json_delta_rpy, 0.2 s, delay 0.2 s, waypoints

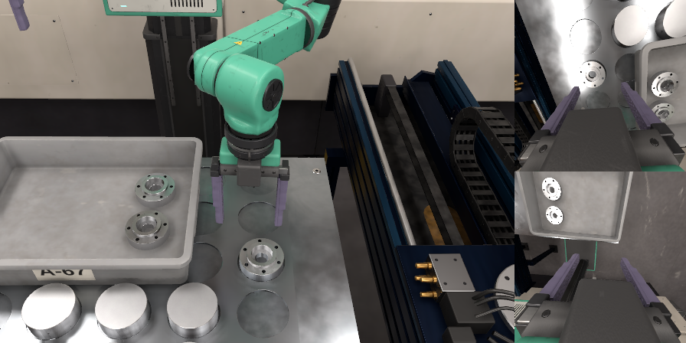R 386 -217 321, 0 0 -100, 0 -100 0, 80. L 597 179 106, 6 0 -100, -6 -100 0, 80. Camera 1053 169 643, -72 3 -69, 2 100 2

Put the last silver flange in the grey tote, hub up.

{"right": {"position": {"x": 0.6, "y": 0.3, "z": -0.2}, "rotation": {"roll": -0.1, "pitch": 0.0, "yaw": 0.0}}, "left": {"position": {"x": 6.4, "y": 21.7, "z": -54.3}, "rotation": {"roll": 0.2, "pitch": -1.2, "yaw": 3.9}}}
